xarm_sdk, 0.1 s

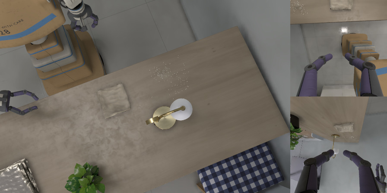R 468 -30 978, 34 83 -44, -93 36 -5, 23, tips 0 -20 146, 0 20 147. L 259 316 1063, 0 0 -100, 0 -100 0, 32, tips 0 24 146, 0 -24 147. Camera 772 382 1937, -16 6 -99, 37 93 0
right.set_servo_cartesian([467.6, -29.6, 977.9, -173.5, 63.8, -105.3])
right.set_gripper_position(158)
right.move_thumb(0.0, -20.4, 146.1)
right.move_index(0.0, 19.7, 146.7)
left.set_servo_cartesian([258.6, 316.4, 1062.7, 180.0, -0.2, 0.0])
left.set_gripper_position(214)
left.move_thumb(0.0, 24.5, 146.0)
left.move_index(0.0, -23.9, 146.8)

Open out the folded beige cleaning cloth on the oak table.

right.set_servo_cartesian([469.7, -42.0, 965.1, -180.3, 61.8, -115.3])
right.set_gripper_position(160)
right.move_thumb(0.0, -20.6, 146.4)
right.move_index(0.0, 19.6, 147.1)
left.set_servo_cartesian([258.9, 316.6, 1062.4, 180.0, -0.1, 0.0])
left.move_thumb(0.0, 24.3, 146.3)
left.move_index(0.0, -24.3, 146.9)
